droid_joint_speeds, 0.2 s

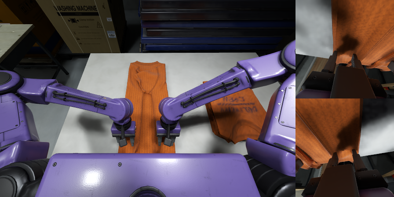R joints 118 28 52 139 -43 -64 102, 196 -84 32, -42 0 -91, 0 -100 0, 46. L joints 96 42 67 140 -51 -86 116, 195 100 29, -42 0 -91, 0 -100 0, 47. Torso joints 684. Base. Head 0 60. Camera 117 0 583, 50 0 -87, 0 -100 0

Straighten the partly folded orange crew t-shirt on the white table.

[0.07, 0.12, 0.20, -0.10, 0.30, -0.41, -0.21, 0.51, 0.13, 0.02, 0.20, -0.07, 0.36, -0.29, -0.22, 0.50, -0.003, 0.000, 0.000, 0.00, 0.00, 0.00]
